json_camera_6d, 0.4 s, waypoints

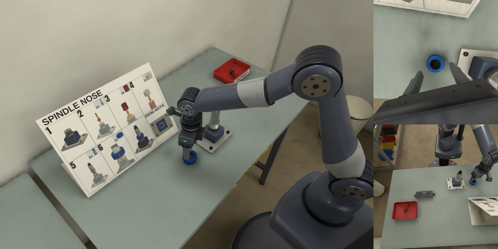R 13 86 923, 0 68 73, 35 -69 64, 68. Base. Camera 800, 0 -68 -73
{"arm": {"position": [0.013, 0.086, 0.923], "rotation": [-0.936, -0.260, 0.237, 0.351, -0.685, 0.638], "gripper": 0.068}, "base": [0.000, 0.000, 0.000]}

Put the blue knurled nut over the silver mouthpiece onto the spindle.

{"arm": {"position": [0.012, 0.110, 0.950], "rotation": [-0.936, -0.260, 0.237, 0.352, -0.685, 0.638], "gripper": 0.068}, "base": [0.000, 0.000, 0.000]}
